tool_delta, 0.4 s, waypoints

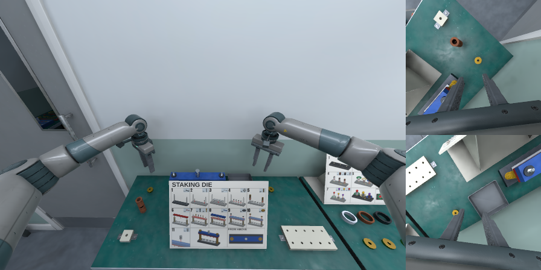R 297 534 520, 0 100 0, -76 0 65, 47. L -284 547 524, 0 100 0, -75 0 66, 49. Base. Camera 1553, 0 55 84, 100 0 0

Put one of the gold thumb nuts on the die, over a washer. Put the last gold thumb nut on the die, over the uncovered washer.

R447453510501500464502 L513515530500500465500 B500500500
